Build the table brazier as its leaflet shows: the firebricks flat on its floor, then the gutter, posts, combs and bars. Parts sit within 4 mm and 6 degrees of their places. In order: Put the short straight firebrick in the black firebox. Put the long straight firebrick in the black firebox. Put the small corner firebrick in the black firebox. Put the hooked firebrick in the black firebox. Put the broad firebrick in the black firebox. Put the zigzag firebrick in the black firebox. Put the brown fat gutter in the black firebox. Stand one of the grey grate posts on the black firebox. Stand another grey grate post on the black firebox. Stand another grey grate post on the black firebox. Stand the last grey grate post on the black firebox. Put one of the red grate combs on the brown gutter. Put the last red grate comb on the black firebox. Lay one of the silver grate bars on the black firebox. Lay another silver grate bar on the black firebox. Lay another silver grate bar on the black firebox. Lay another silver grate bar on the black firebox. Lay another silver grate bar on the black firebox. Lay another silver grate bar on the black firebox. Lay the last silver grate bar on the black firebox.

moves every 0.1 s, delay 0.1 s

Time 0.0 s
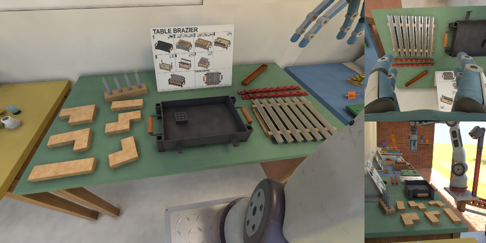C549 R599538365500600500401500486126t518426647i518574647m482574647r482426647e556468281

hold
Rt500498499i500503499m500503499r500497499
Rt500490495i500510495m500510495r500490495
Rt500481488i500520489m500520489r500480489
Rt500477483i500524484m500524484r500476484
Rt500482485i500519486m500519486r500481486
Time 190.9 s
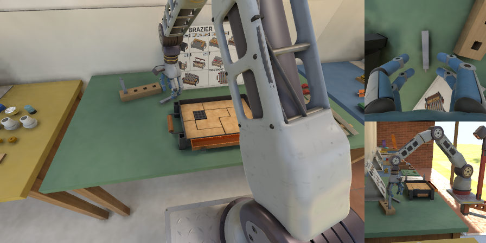C549 R486611400496600497439500580054t518461646i518531647m482531647r482469647e517496328

Rt500510500i500496500m500497500r500504500
Rt500502500i500496499m500495499r500505499
Rt500510498i500482495m500482495r500518495
Rt500502500i500499500m500499500r500499500
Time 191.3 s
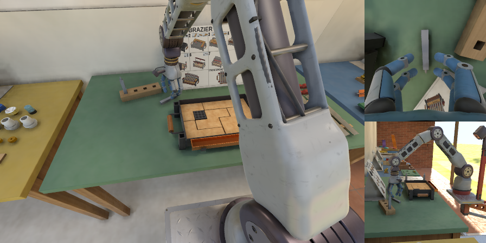C549 R486613400496600497440500580040t518469646i518526646m482524646r482476646e517497329

Rt500502500i500499500m500501500r500499500
Rt500500501i500508502m500509502r500492502
Rr500496501
hold
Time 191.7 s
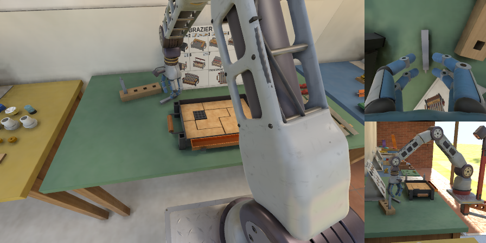C549 R486613400496600497440500580034t518474646i518524646m482524646r482476646e517497329

hold
R500501500
R501504501
R501506501
R501506501
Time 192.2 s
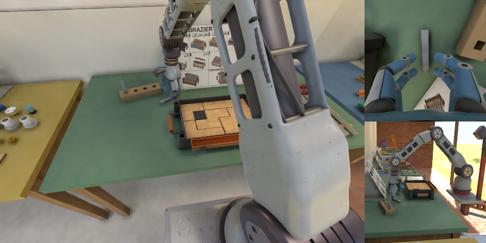C549 R486613400496600497440500580035t518474647i518526646m482526646r482475646e517497329

R500505500
R501506501
R501506501
R501506500
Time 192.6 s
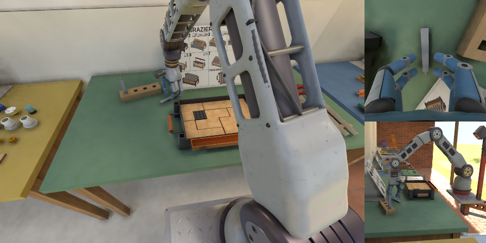C549 R487616400496600497440500580035t518474647i518526646m482526646r482475646e516498330

R500506500
R500507500
R500506500
R500505500
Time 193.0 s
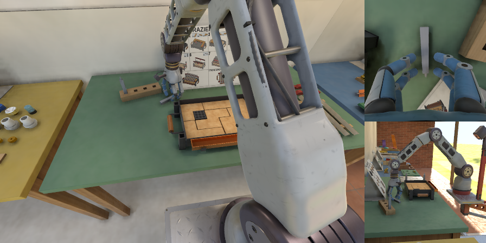C549 R487618401496600497440500580035t518474647i518526646m482526646r482475646e516499332

R500506500
R500506500
hold
R500500500
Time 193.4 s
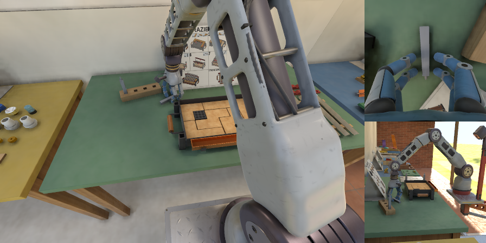C549 R487621401496600497440500580035t518474647i518526646m482526646r482475646e516500332

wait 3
Rr500499500
hold
Rt500503500i500498500m500498500r500502500
R499499500t500505500i500496500m500496500r500504500
Rt500505500
Rt500505500i500496500m500496500r500504500
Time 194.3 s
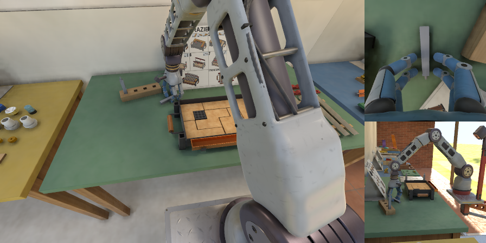C549 R487620400496600497440500580031t518477647i518524646m482524646r482476646e516500332

Rt500505500i500496500m500496500r500504500
Rt500505500i500496500m500496500r500504500
Rt500505500i500496500m500496500r500504500
Rt500505500i500496500m500496500r500504500
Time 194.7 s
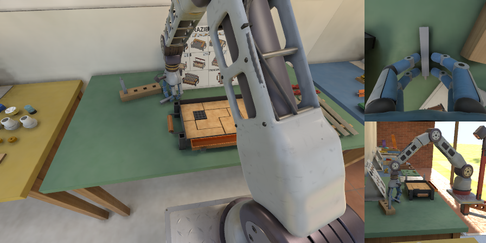C549 R487620401496600497440500580020t518483647i518519646m482520646r482481646e516500332

Rt500505500i500496500m500496500r500504500
Rt500501500i500496500m500496500r500504500
Ri500501500m500501500r500504500
Rt500500499i500501500r500504500
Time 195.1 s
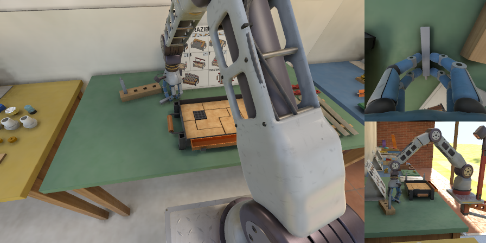C549 R487620401496600497440500580013t518487647i518516647m482516647r482485646e516500332

Rt500504499i500496499m500496499r500503499
Rt500511496i500485495m500485495r500512495
Rt500517492i500476489m500476489r500521489
Rt500519491i500473487m500474488r500524487
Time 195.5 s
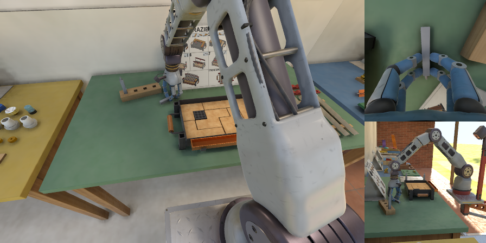C549 R487620401496600497440500580012t518488647i518516647m482516646r482488646e516500332

Rt500518491
hold
Ri500475488
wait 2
R501497499
R501495499
R501492499
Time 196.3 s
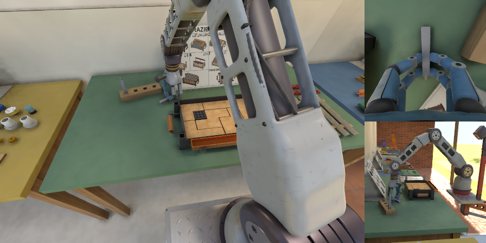C549 R487620400496600497440500580010t518489646i518515646m482514646r482488646e516500332

R500490499
R499486498
R498484497500500499500
R497479496501500496500
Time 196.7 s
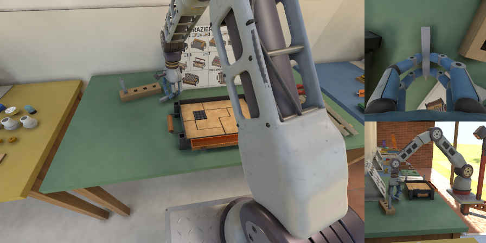C549 R487616400496600497440500580010t518489646i518515646m482514646r482488646e517498330

R497475494501501494500
R496471492501502492500
R496468491501503490500
R496468489502503487500
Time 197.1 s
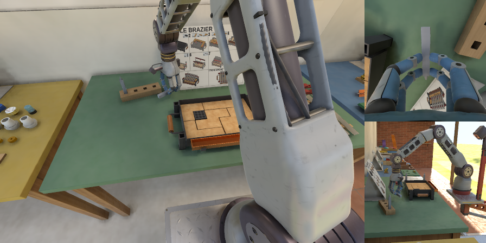C549 R486606397504600498441504581010t518489646i518515646m482514646r482488646e515493325

R496471488503504485500
R497478488504505483500
R500484488504505482500
R500488489504505483500
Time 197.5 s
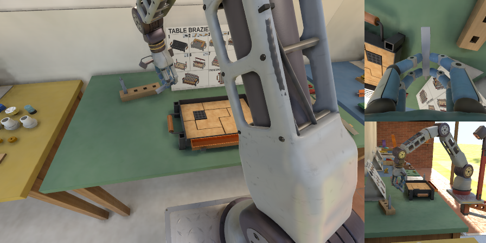C549 R485594393524597502447512584010t518489646i518515646m482514646r482488645e511490318

R499490490505505483500
R498492490505505482500
R498493490505505482500
R500495490506504483500
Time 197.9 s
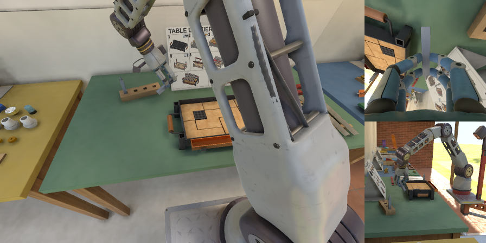C549 R486589388548587506457518589010t518489646i518515646m482514646r482488645e504491316

R500496490506504483500
R500495489506504483500
R499496489506504483500
R500496489507504483500
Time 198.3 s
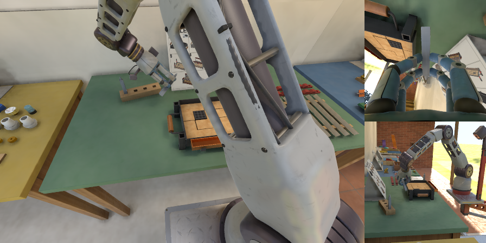C549 R486586384569572509468519593010t518489646i518515646m482514646r482488645e496495315

R500497490507503483500r500523489
R500496491507503483500
R500496491508503483500
R501496490508502483500
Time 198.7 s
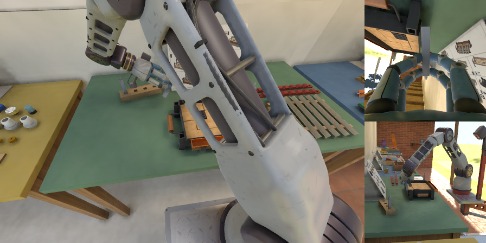C549 R487584380584552512477516596010t518489646i518515646m482514646r482488646e489500315

R502496489508502483500
R502496490508502484500
R502497490508502484500
R502498490507501485500
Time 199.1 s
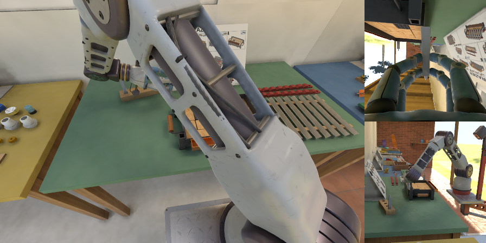C549 R487581376595529514483509598010t518489646i518515646m482514646r482488646e483506315

R502501490506500486500
R503502490505500489500
R505506490504501492500
R506508492502501495500
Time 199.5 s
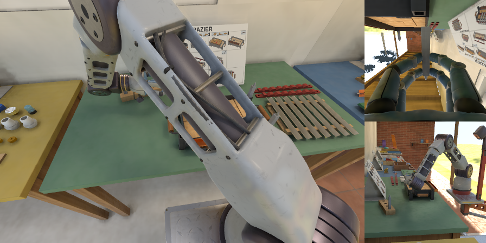C549 R489581371598509515485503599010t518489646i518515646m482514646r482488646e478511316

R505509494
R503508495
R502506496
hold
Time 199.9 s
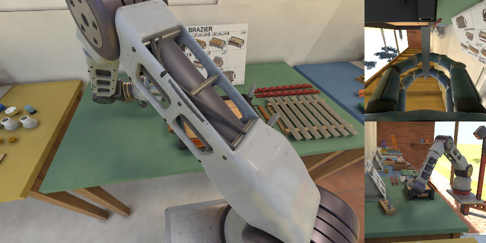C549 R491584369599504514485502599010t518489646i518515646m482514646r482488646e477513317

hold
hold
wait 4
R500501501
R500502502
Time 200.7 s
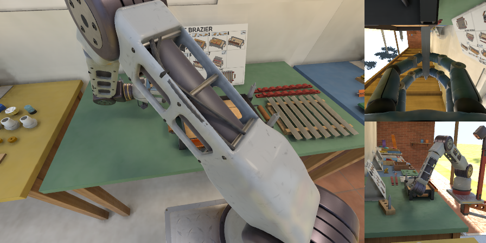C549 R491585368599504514486502599010t518489646i518515646m482514646r482488646e477513317

R500502502
R501502502
hold
hold
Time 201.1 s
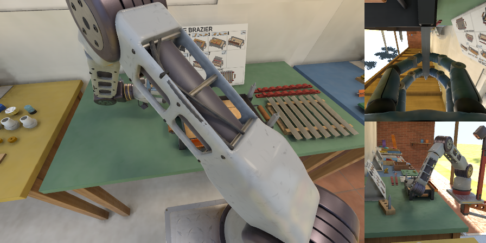C549 R491586369599504514486502599010t518489646i518515646m482514646r482488646e477514317

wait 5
R499501500
R499502500
R500504500t500518490i500474487r500522489
R500504500
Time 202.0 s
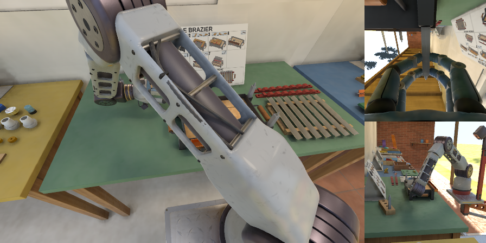C549 R491586369599504514486502599010t518489646i518515646m482514646r482488646e477514317

R500504500
R500504500
R500503500
hold
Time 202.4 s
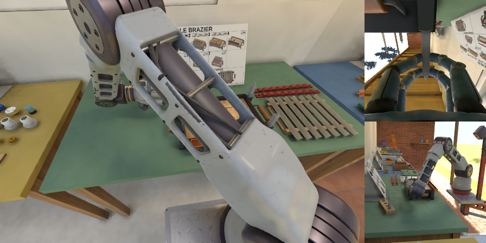C549 R491588369599504514486502599010t518489646i518515646m482514646r482488646e476515318

R500500500
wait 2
R500501500
R500504500
R500505500
R501505500
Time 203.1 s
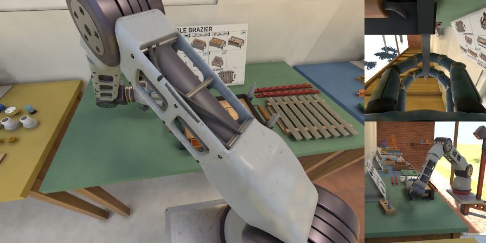C549 R491590369599504514486502599010t518489646i518515646m482514646r482488646e476516318

R501505500
R500506500
R500506500
R500506499
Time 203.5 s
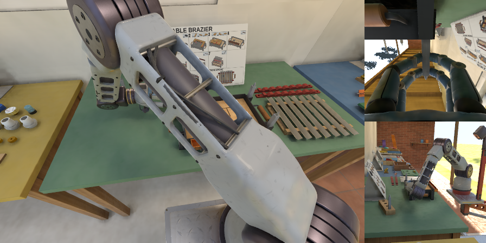C549 R491592369599504514486502599010t518489646i518515646m482514646r482488646e475518319

R500505500
R500505501
R501506501
R500506500
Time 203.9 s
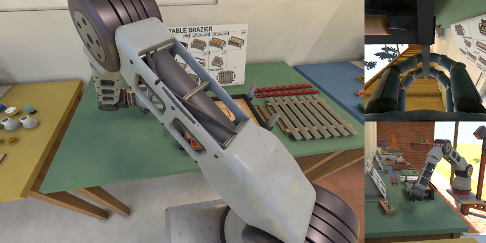C549 R491594369599504514486502599010t518489646i518515646m482514646r482488646e475519319

R500505500
R500505500
R500506500
R500506500
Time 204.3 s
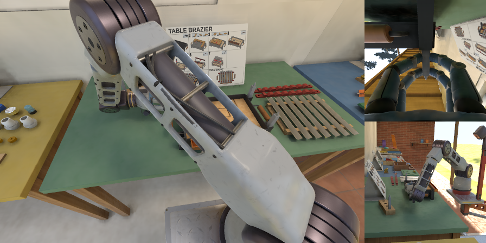C549 R491596369599504514486502599010t518489646i518515646m482514646r482488646e474521320

hold
hold
Rt500513494i500481492m500482492r500516493
Rt500504498i500494498m500495498r500505498
R500500500t500499500i500501500m500501500r500499500
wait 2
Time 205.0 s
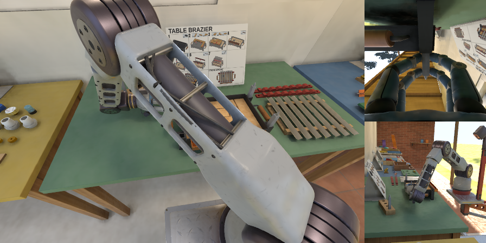C549 R491598369599504514486502599014t518487646i518517646m482516646r482486646e474522320

Rt500499500i500501500m500501500r500500499
Rt500497500i500503500m500503500r500497500
Rt500491500i500507500m500507500r500492500
Rt500489500i500510500m500510500r500488501
Rt500488500i500510500m500511500r500488500
Ri500506500m500507500r500492500
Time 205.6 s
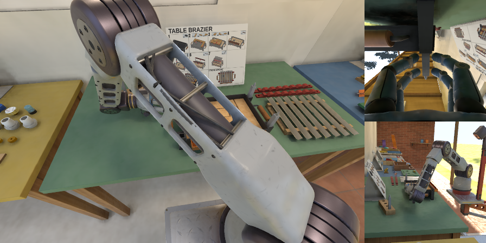C549 R491598369599504514486502599029t518478646i518523646m482523646r482479646e474522320

Rm500503500r500496500
hold
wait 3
R496498499
R492495499
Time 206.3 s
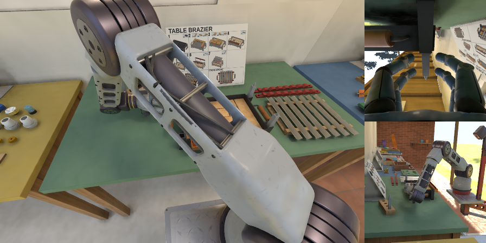C549 R491598369599504514486502599042t518471646i518529646m482529646r482471646e474522320

R487491498500500502500
R483488499500500504500
R482485500498499508500
R484484502497499512500
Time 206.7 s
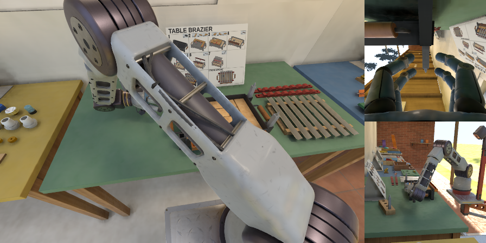C549 R486594369599507514485502599042t518471646i518529646m482529646r482471646e473520318

R487482502496500515500
R488482503496500517500
R489482503496499518500
R489483504495499517500
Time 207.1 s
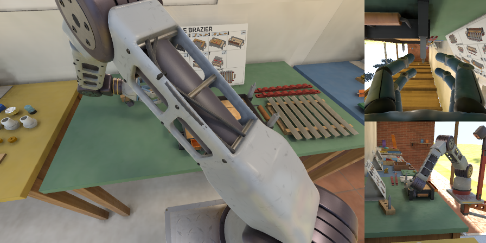C549 R480588369595528514484504599042t518471646i518529646m482529646r482471646e477511314

R487484505495499517500
R485486507496499518500
R484487508496499518500
R483489509495499517500
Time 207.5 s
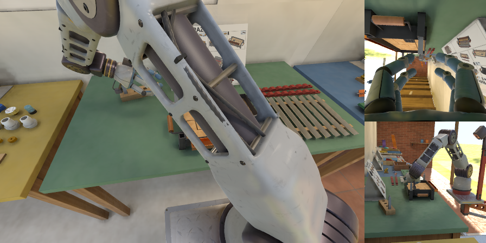C549 R474582372585552513481506598042t518471646i518529646m482529646r482471646e483501310

R481491510495499517500
R479494513496499518500
R478497516496498518500t500503500i500495499m500495499r500505499
R478500517496498517500t500500501i500499500m500499500r500500501
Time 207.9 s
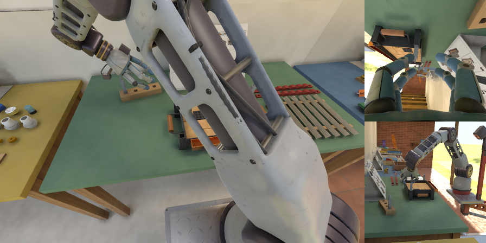C549 R465578376569572510478507597042t518471646i518529646m482529646r482471646e487498310

R478502518496498517500i500501500
R478503519496497518500t500499500
R478502519497497518500r500499500
R478502518497498518500i500500501
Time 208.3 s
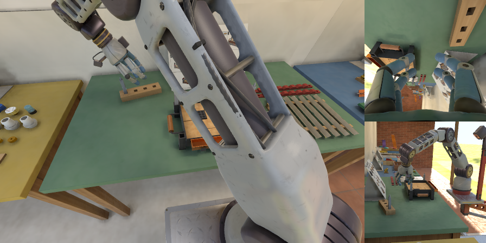C549 R455579383548587507473507596041t518471647i518528646m482528646r482472647e489499314

R477501518497498518500
R477502518497497518500i500499500
R477503517497497518500
R476505518497497517500
